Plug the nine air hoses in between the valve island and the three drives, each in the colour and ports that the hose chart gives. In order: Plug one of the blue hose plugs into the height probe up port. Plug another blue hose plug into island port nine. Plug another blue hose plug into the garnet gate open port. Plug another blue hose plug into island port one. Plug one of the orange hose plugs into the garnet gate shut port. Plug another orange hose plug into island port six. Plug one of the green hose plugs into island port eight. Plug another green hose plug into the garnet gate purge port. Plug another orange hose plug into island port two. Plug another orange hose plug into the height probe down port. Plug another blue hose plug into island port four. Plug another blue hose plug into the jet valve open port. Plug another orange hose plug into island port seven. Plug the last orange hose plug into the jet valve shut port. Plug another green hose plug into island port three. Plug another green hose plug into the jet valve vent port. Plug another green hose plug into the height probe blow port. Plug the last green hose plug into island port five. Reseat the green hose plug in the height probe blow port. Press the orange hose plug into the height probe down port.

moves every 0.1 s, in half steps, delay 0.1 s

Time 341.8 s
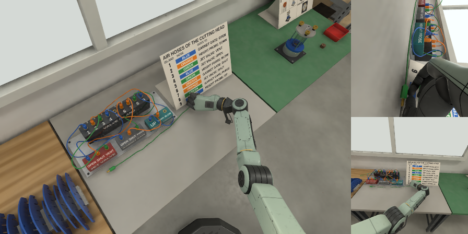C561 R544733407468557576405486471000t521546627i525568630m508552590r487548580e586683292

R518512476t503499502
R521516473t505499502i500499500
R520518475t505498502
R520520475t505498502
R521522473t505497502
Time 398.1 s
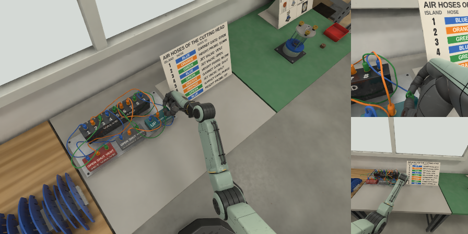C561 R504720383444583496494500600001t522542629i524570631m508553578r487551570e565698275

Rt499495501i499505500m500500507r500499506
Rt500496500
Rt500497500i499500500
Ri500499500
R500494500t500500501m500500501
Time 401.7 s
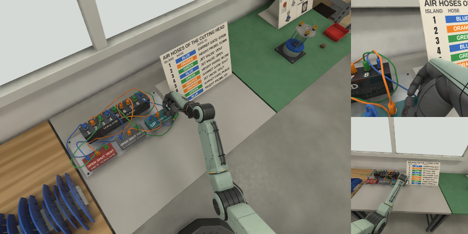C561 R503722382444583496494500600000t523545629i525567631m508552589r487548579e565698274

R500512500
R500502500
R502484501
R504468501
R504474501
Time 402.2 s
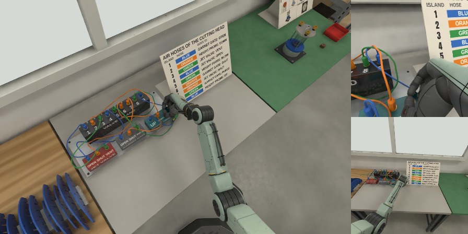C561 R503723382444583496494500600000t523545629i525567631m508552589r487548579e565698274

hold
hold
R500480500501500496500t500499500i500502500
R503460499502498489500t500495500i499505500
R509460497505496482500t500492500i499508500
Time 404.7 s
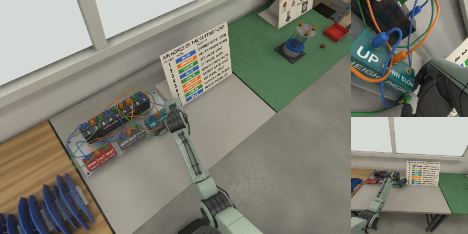C561 R520734381533593516469494595020t522529629i523584631m508552589r487548580e553698269

R501506498
R506500492
R514500483
R519500479
R521502476
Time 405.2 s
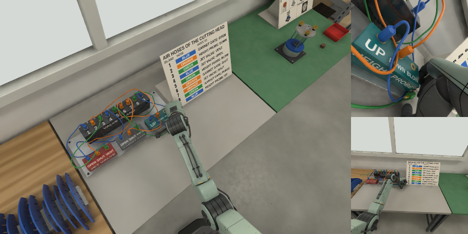C561 R521736379533593517469494595020t522529629i523584631m508552589r487548580e555700267

R522502474
R525502474
R526506472
R529508471
R530506470
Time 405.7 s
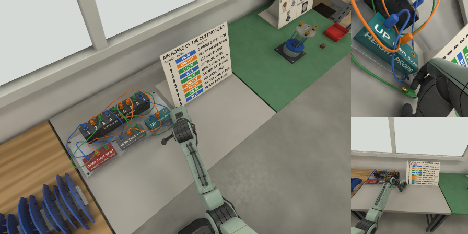C561 R528736371533593517469494595020t522529629i523584631m508552589r487548580e560706260

R530502467
R529502464t500499500
R527502463
R524502468
R520500475
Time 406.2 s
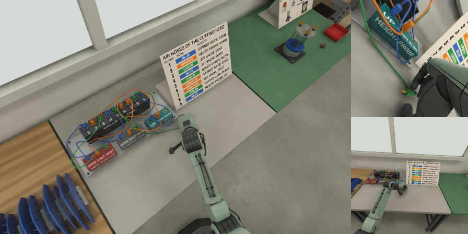C561 R537737361533593517469494595020t522529628i523584631m508552589r487548580e566712249

R511494488
R502484501
R494468508
R492460509
R495472504
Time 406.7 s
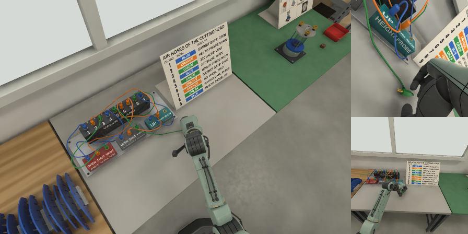C561 R538733359533593517469494595021t522529629i523584631m508552589r487548580e566712250

R497490501
hold
hold
R501500503492494512500t500502500i500498500
R504500505485488522500t500505500i500495500
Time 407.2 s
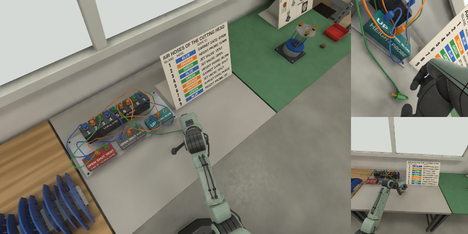C561 R537730360532593516468495595020t522529629i523584631m508552589r487548580e565711251

R507498507483488525500i500495500
R504498508483488525500
R503498507483486525500i500498500
R504500505483488525500t500501500
R506500506485488526500t500497500
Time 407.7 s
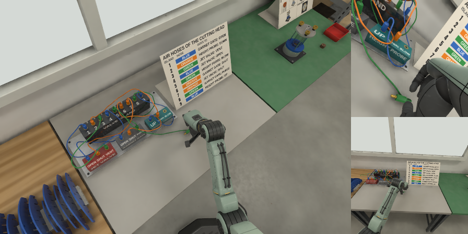C561 R537730361508600503457501590013t522534629i523579631m508552589r487548580e570708258

R506502506485488526500t500501499i501496498m500500499r500500499
R504504508483488525500t500501500i500499500m500500501r500500501
R503504507483486525500i500498499m499500500r499500500
R504504505483488525500i500502501m500500501r500500501
R504504505483488525500
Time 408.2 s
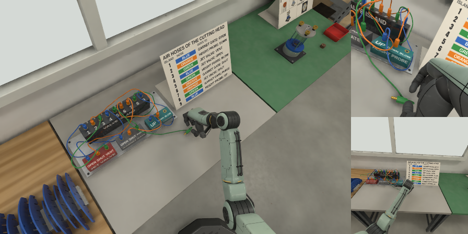C561 R537731362485598487446503584011t522534629i523577630m508552590r486548580e575705266

R503506507485488526500
R503506507486488524500
R502502504490494515500
R502500501497498505500
hold
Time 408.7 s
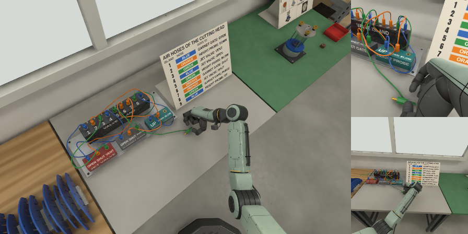C561 R537731362469591473438502578011t522535629i524578631m508552590r487548580e580700274

hold
R495506497500490500500
R491514496500478500500
R489516495500474500500
R490516493500474500500
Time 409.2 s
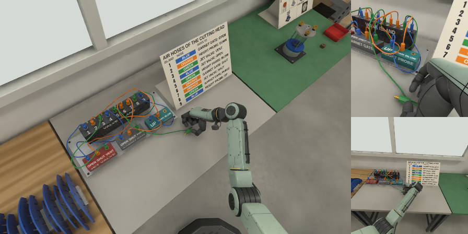C561 R536733362472591470430502571011t522535629i524578631m508552590r487548580e580698276

R493518496500484500500
R496518499
R498512499
hold
hold
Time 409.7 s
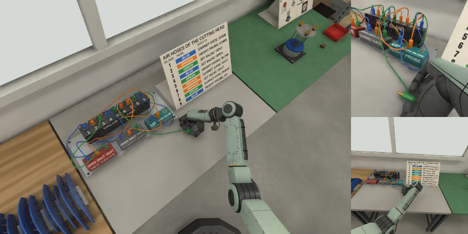C561 R534737361475591467423502564011t522535629i524578631m508552590r487548580e579696279

hold
Rt500502500i500498500
Rt500505500i500495500
R498500499
Ri501495500
Rt500497500i501495500
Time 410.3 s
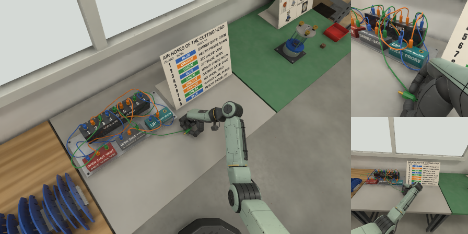C561 R534737360475591468423502564005t522539629i524574631m508552590r487548580e579696279

Ri501495500
Ri500494500
Ri500495500
Ri500494500
Ri501494499
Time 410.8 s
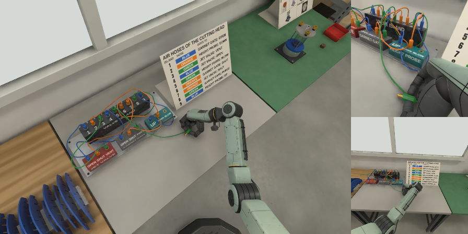C561 R534737360475591468423502564005t522535629i524567632m508552590r487548580e579696279

Ri500498499
Rt500505499i501496497m500500499r500500499
Rt501509497i502493495m500499496r500500496
Rt501511496i502490494
Rm500500496r500500496
